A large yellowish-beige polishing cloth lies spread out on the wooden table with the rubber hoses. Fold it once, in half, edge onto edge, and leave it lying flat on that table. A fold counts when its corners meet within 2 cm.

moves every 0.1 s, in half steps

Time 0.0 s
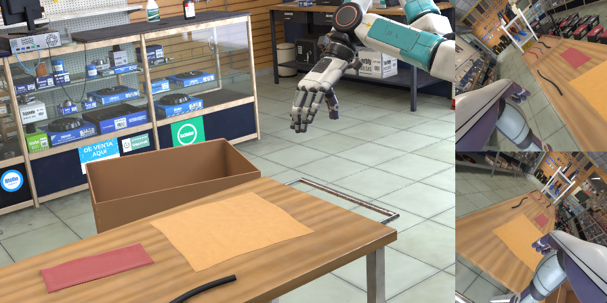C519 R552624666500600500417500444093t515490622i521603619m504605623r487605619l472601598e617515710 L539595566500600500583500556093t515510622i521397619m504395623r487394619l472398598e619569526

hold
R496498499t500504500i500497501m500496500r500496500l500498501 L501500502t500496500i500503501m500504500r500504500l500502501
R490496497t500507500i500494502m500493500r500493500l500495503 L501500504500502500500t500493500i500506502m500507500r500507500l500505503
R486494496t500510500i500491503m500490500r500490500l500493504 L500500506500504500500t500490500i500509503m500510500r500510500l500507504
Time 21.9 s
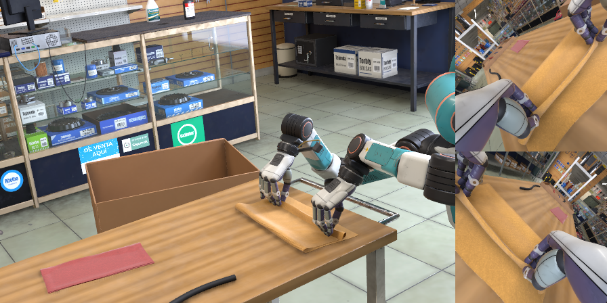C519 R520678650500600500423500436009t516536621i521560622m504560624r487560621l472573608e575687711 L547678601500600499597500524008t516463621i521440622m504441623r487440620l471439608e601622530

Rt499490501i500509501m500509499r501508499l500498500 Lt499510501i500492501m500491500r501492499
Rt500496500i500503500r501503499 Lr500495499l502497500
Ll501497500
Ll500497500
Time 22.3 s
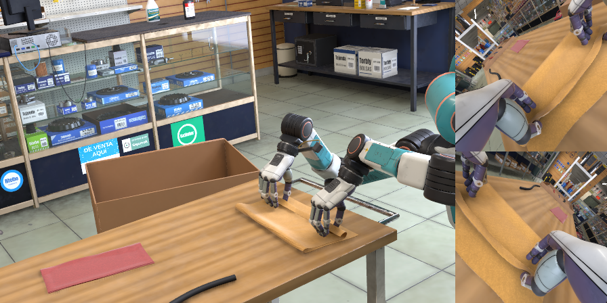C519 R520678650501600500423500436027t515527622i521568623m504569623r488568620l472571608e575687711 L547678601500600499597500524026t515473622i521432623m504432623r487431619l473431608e601622530

hold
R502500501m500499500 L502500501
R504504501e507500506 L504504501
R507506504e512500509 L507506504
R516504508e519502513 L516504508
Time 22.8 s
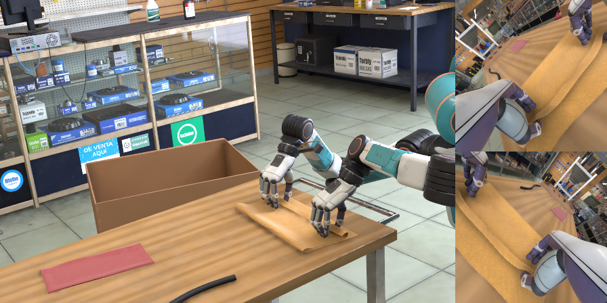C519 R521679651500600500423500436026t515527622i521568623m504568623r488568620l472571608e577687712 L548679602500600499597500524026t515473622i521432623m504432623r487431619l473430608e601622530

R525502515e524508510 L526502513
R530500518e526508511 L531498514
R529496522e527502515 L534496513
R526492525e528494520 L535492507
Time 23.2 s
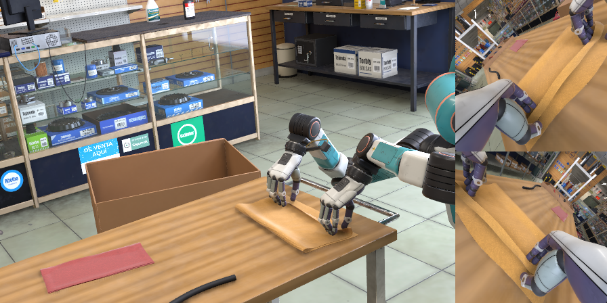C519 R527679655500600500423500436026t515527622i521568623m504568623r488568620l472571608e582688715 L554679604500600499597500524026t515473622i521432623m504432623r487431619l473430608e601621531

R522488528e528492520 L536490503
R521492537e533498517 L544494499
R526498542e541504517 L550498499
R529500541e545506518 L551500501
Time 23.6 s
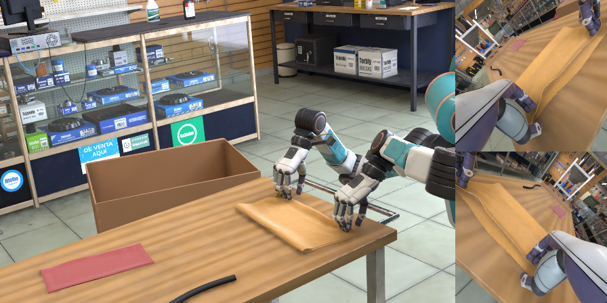C519 R532678663500600500423500436026t515527622i521568623m504568623r488568620l472571608e590688718 L564678605500600499597500524026t515473622i521432623m504432623r487431619l473430608e602619530

R530496537e541500517 L547496504
R525478529e526484519 L538478506
R515458521e509464523 L528458503
R503440513e490442524 L514440495
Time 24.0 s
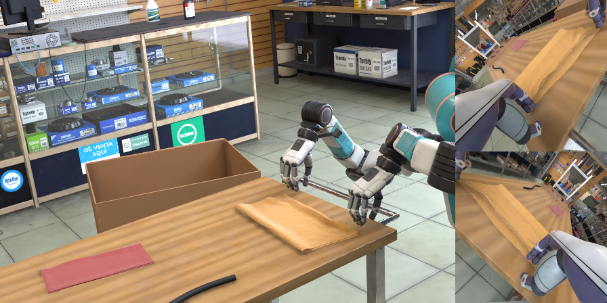C519 R538673669500600500423500436026t515527622i521568623m504568623r488568620l472571608e596684722 L573673605500600499597500524026t515473622i521432623m504432623r487431619l473430608e604615529

R490428508e470434519 L502428486
R477426500 L489426480
R474434495 L482436481
R483462495 L487462488
